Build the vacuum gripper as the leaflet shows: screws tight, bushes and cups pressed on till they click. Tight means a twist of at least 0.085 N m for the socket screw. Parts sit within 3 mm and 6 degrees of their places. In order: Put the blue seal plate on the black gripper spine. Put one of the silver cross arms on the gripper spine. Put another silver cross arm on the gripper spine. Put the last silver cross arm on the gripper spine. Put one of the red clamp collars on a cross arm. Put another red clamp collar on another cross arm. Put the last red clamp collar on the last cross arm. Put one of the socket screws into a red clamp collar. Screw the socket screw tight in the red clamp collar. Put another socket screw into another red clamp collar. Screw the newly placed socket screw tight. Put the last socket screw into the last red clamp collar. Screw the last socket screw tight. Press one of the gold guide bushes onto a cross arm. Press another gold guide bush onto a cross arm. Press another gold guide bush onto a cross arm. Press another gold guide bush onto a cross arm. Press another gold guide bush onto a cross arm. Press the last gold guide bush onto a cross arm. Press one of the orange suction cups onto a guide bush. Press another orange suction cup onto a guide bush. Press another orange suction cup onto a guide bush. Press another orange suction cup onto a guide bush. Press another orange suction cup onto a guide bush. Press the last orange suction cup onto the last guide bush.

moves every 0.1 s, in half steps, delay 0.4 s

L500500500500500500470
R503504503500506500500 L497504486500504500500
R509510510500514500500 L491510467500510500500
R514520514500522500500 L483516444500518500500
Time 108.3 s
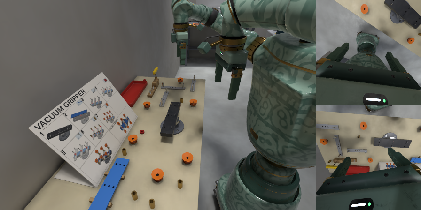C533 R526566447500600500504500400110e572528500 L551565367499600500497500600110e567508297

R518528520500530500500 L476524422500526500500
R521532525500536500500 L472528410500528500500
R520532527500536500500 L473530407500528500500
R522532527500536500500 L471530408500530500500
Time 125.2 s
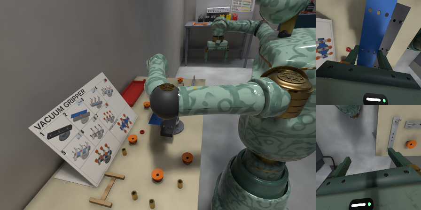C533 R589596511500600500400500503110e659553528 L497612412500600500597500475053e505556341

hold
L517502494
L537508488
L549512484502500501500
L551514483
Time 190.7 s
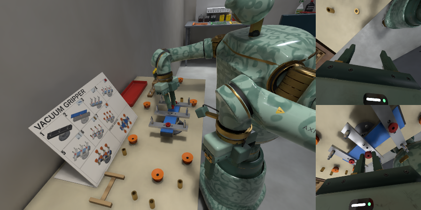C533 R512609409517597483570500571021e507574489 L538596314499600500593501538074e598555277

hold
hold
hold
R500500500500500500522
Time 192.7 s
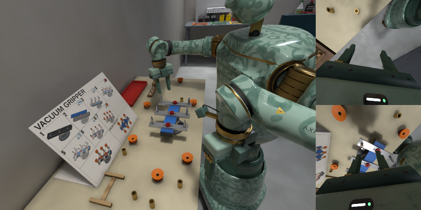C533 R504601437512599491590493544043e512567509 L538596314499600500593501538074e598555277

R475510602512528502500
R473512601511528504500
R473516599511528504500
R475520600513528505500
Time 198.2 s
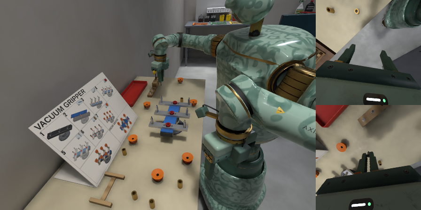C533 R500605473497600502556500583009e535562536 L538596314499600499593501538074e598555277

R519496456497464501500
R519496456499464502500
R519496456499464502500
R519498456499464502500
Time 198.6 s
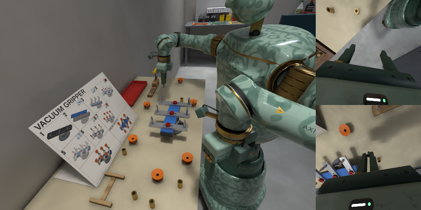C533 R505604463495600501530501595009e529560532 L538596314500600499593501538074e598555277

R518498458499464502500
R518498458499464504500
R519498456499464504500
R519498456500464504500
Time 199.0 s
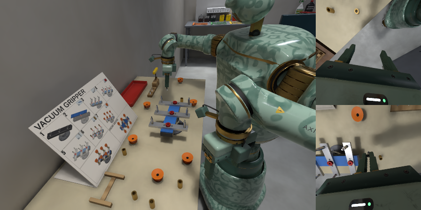C533 R509604453494600498503502600009e524560526 L538596314499600499593501538074e598555277

R517498455501464503500
R519500456499464502500
R518500458499466504500
R516498463500470504500
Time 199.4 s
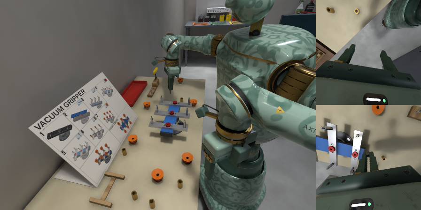C533 R513603443492600496475502597009e518559518 L538596314499600499593501538074e598555277

R512498473501478503500
R508500484500486500500
hold
hold
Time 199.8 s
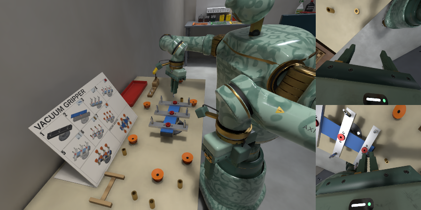C533 R517603434490599494450500586009e512558509 L538596314499600499593501538074e598555277

hold
hold
hold
R497514501497500501500
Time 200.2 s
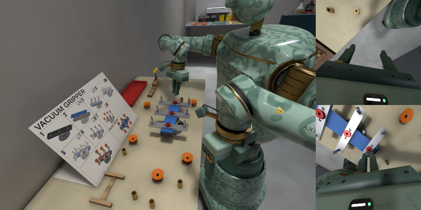C533 R518603431490599494442500582009e510557505 L538596314499600499593501538074e598555277

R497528503
R499526504
R500516500
R501514498
R502516501
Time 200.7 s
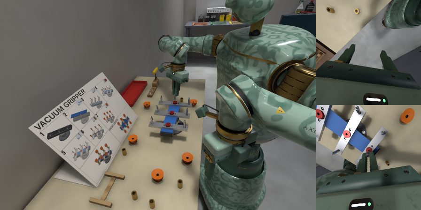C533 R518606431490599493442500582009e511558506 L538596314499600500593501538074e598555277

R502518501
R500520500
R500518500
R502514501501500498500
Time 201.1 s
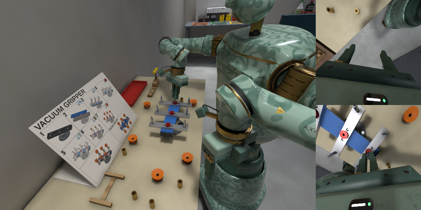C533 R517610431490599493442500582009e511561506 L538596314499600500593501538074e598555277

R502508501504500495500
R500504500507500492500
R500504500509500488500
R500504500509508486500
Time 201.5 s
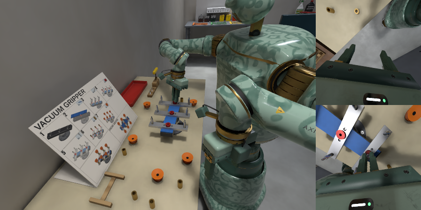C533 R517614431490599493442500582009e511564507 L538596314499600500593501538074e598555277

R500504500505546491500
R500504500501586498500
R500504500498602499500
R500504500498606499500
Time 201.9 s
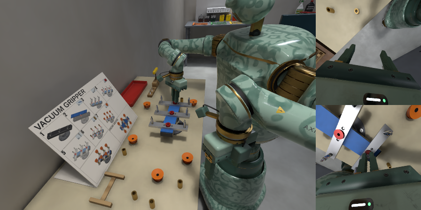C533 R518615431497600498443500582009e510564505 L538596314499600499593501538074e598555277

R500504500500606500500
R500504500500606500500
R500504500498608499500
R500504500498608499500
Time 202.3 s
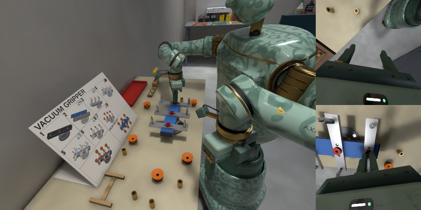C533 R518615431500600500503500600009e510567503 L538596314499600500593501538074e598555277

R499504502498606499500e503516499
R499504502498606499500e501506503
R499504502500606500500
R501504503500600500500
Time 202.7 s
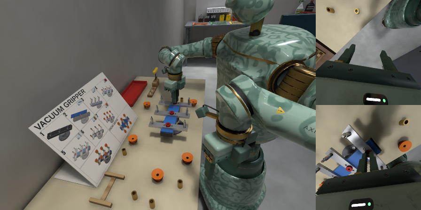C533 R518615430500600500575500567009e510574501 L538596314499600500593501538074e598555277

R501504503500562500500
R501504503500522500500
hold
hold
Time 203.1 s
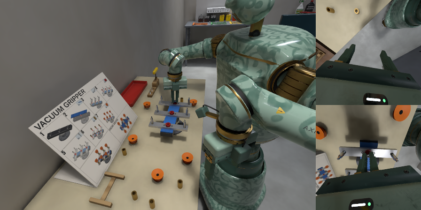C533 R517615430500600500600500493009e511577501 L538596314499600500593501538074e598555277

R501504503500500500510
hold
hold
hold
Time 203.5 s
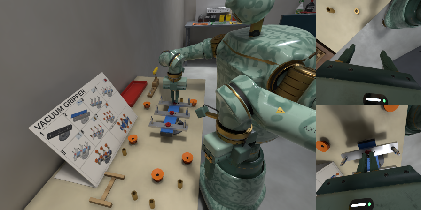C533 R517615430499600500597500474009e511579500 L538596314499600500593501538074e598555277

R502500501500498500500
R500498500500484500500
R500496500500466500500
R499496502502438501500
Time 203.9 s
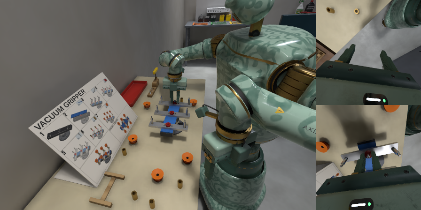C533 R517615431500600500597500474019e511580501 L538596314499600500593501538074e598555277

R500498500502412501500
R500498500501400498500
R500498500501400498500
R502500501500400500500
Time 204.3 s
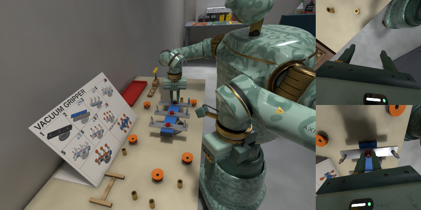C533 R517615431500600500600500494019e511578501 L538596314499600500593501538074e598555277

R502500501500398500500
R502498501500400500500
R500498500500400500500
R500498500502400501500
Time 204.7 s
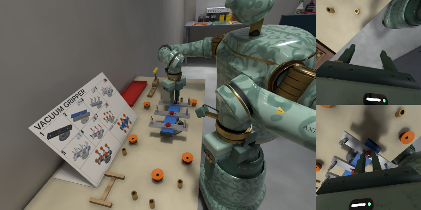C533 R517615431500600500577500564019e510572502 L538596314499600500593501538074e598555277

R500498500502400501500
R502500501500398500500
R502500501500398500500
R500498500500400500500
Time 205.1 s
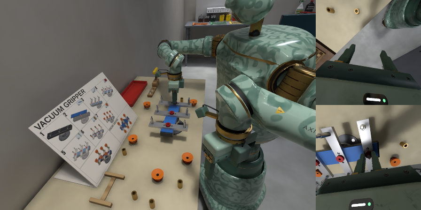C533 R517615431500600500509500600019e510565503 L538596314499600500593501538074e598555277

R500498500500400500500
R500498500500400500500
R501498503500400500500
R502500501500400500500
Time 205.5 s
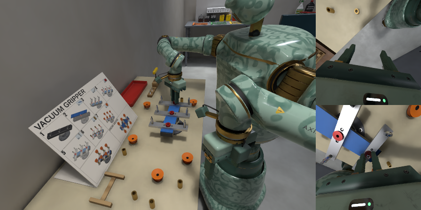C533 R517615431499600500436500577019e509559503 L538596314499600499593501538074e598555277

R500500500502400501500
R500498500502400501500
R500498500501398498500
R502498501501398498500
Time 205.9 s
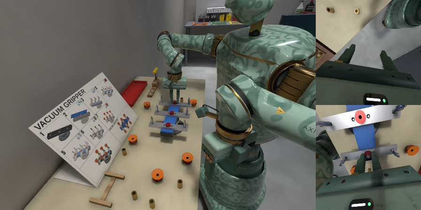C533 R517615431499600500401499510019e510553503 L538596314499600500593501538074e598555277

R502500501500400500500
R500500500502400501500
R500498500502400501500
R502498501500400500500
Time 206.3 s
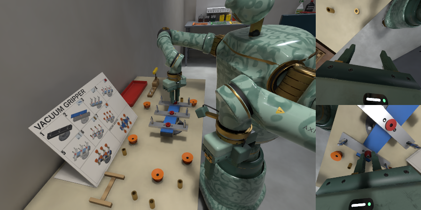C533 R517615431500600500422500437019e510548502 L538596314499600500593501538074e598555277

R502498501500398500500
R500500500502398501500
R500500500502400501500
R500498500500400500500
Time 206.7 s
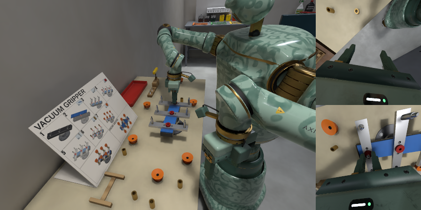C533 R517615431499600500489500401019e511544501 L538596314499600500593501538074e598555277

R500498500500406500500
R502498501502442501500
hold
R500500500500498500500
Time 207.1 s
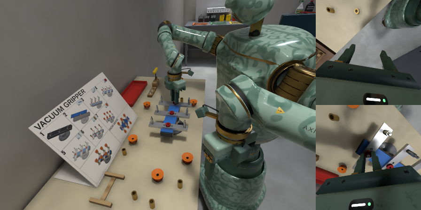C533 R517615431499600500562500422019e511540500 L538596314499600500593501538074e598555277

hold
R501500503
R502500501500500500481
hold
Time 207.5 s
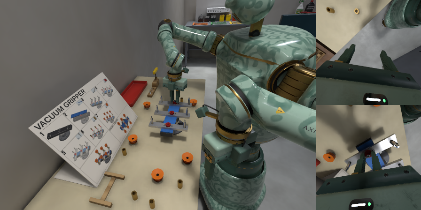C533 R517615431499600500586501448019e512537500 L538596314499600500593501538074e598555277

hold
hold
R499498502500508500500
R499498502500546500500
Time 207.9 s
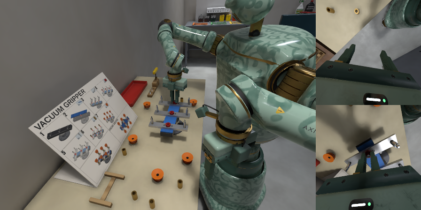C533 R517615431499600500586500449009e512538500 L538596314499600500593501538074e598555277

R500500500500588500500
R500500500498604499500
R500500500498606499500
R500500500498608499500
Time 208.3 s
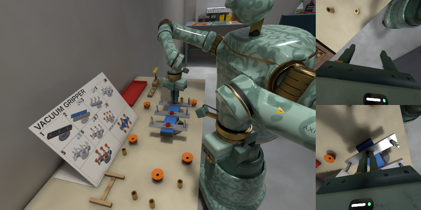C533 R517615431500600500582500442008e512538500 L538596314499600500593501538074e598555277

R500500500498608499500
R500500500498606499500
R500500500497606501500
R500500500499606502500
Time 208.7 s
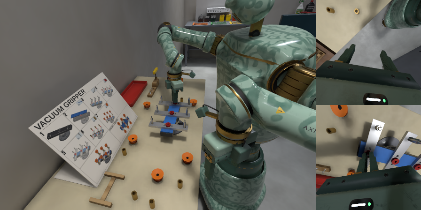C533 R517615431500600500516500401008e511541501 L538596314499600500593501538074e598555277

R500500500498608499500
R500500500498608499500
R500500500499606502500
R500500500499606502500
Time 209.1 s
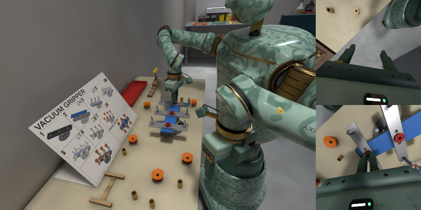C533 R517615431500600500438500421008e510546502 L538596314499600500593501538074e598555277

R500500500497606501500
R498500499497608501500
R498500499498608499500
R498500499500606500500
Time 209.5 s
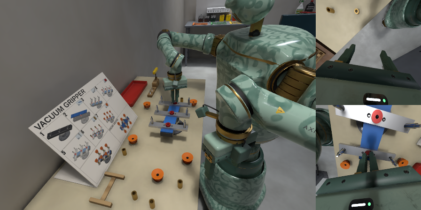C533 R517615431500600500400500492008e510551503 L538596314499600500593501538074e598555277

R498500499499606502500
R498500499499608502500
R498500499497608501500
R498500499497606501500
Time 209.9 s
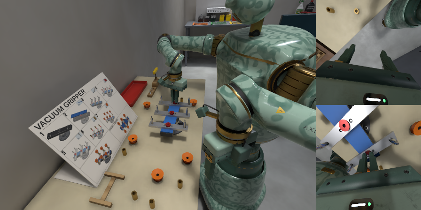C533 R517615431500600500427500568008e510556503 L538596314499600500593501538074e598555277

R498500499500606500500
R498500499500608500500
R498500499497606501500
R498500499497606501500
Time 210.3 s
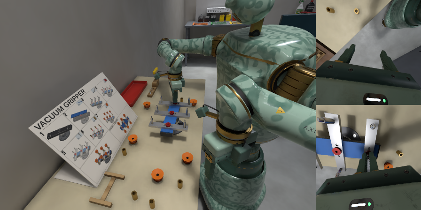C533 R517615431500600500501500600008e510563503 L538596314499600500593501538074e598555277

R497500501499608502500
R499500502500608500500
R499500502497606501500e507540494
R500500500497606501500
